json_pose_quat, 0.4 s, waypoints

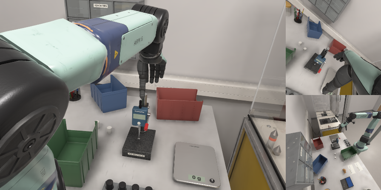R 353 -181 355, 0 0 -100, 100 0 0, 96, tips 15 -12 123, 21 105 124, 4 106 125, -13 106 122, -28 104 102. Camera -241 -267 632, 88 14 -46, 18 -98 4
{"arm": {"position": [0.353, -0.181, 0.355], "rotation": [0.000, -0.707, -0.707, 0.000], "gripper": 0.096, "thumb": [0.015, -0.012, 0.123], "index": [0.021, 0.105, 0.124], "middle": [0.004, 0.106, 0.125], "ring": [-0.013, 0.106, 0.122], "little": [-0.028, 0.104, 0.102]}}

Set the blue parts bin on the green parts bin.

{"arm": {"position": [0.400, -0.146, 0.341], "rotation": [-0.010, -0.720, -0.694, 0.002], "gripper": 0.063, "thumb": [0.015, 0.010, 0.124], "index": [0.021, 0.083, 0.125], "middle": [0.004, 0.085, 0.125], "ring": [-0.013, 0.085, 0.122], "little": [-0.027, 0.087, 0.109]}}
